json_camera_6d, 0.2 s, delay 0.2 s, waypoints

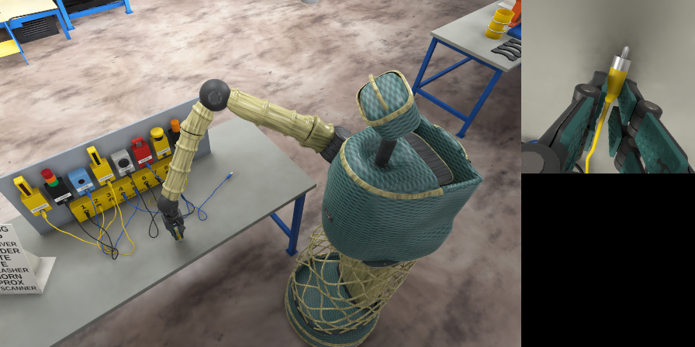R -379 272 1580, -1 65 76, -90 33 -29, 13. Base. Camera 1433, 1 -65 -76
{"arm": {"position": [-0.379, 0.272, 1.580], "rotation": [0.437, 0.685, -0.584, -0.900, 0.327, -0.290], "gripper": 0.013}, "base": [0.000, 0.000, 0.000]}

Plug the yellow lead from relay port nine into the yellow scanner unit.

{"arm": {"position": [-0.367, 0.214, 1.527], "rotation": [0.042, 0.754, -0.656, -0.999, 0.028, -0.031], "gripper": 0.000}, "base": [0.000, 0.000, 0.000]}
